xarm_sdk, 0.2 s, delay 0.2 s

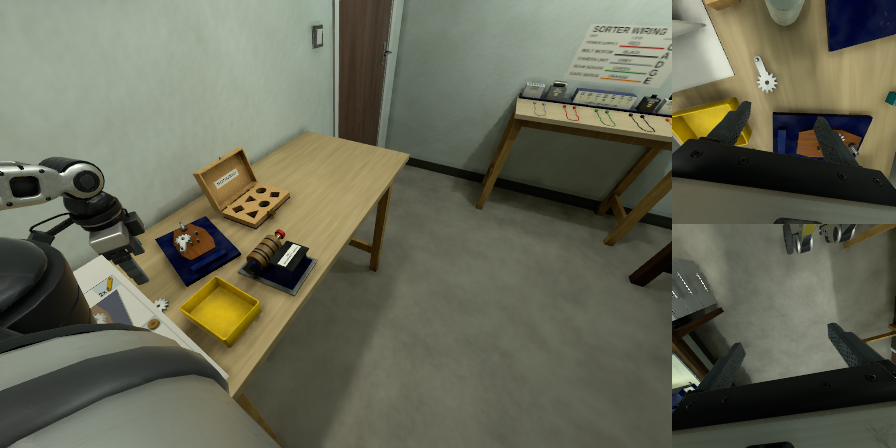R 302 -295 466, 0 0 -100, 0 100 0, 110. L 165 591 115, 1 0 -100, 37 93 0, 84. Base. Head 34 42. Camera 109 47 541, 62 42 -66, 57 -82 0
right.set_servo_cartesian([301.5, -295.2, 466.4, 180.0, 0.0, 180.0])
right.set_gripper_position(850)
left.set_servo_cartesian([165.3, 591.5, 115.3, 180.0, 0.3, 158.3])
left.set_gripper_position(649)
base.move(0.0, 0.0, 0.0)
head.move(34.4, 41.6)

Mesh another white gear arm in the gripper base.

right.set_servo_cartesian([301.6, -295.2, 466.4, 180.0, 0.0, 180.0])
left.set_servo_cartesian([131.3, 566.0, 87.3, 180.0, 0.3, 112.4])
base.move(0.1, 0.0, 0.0)
head.move(34.4, 41.5)
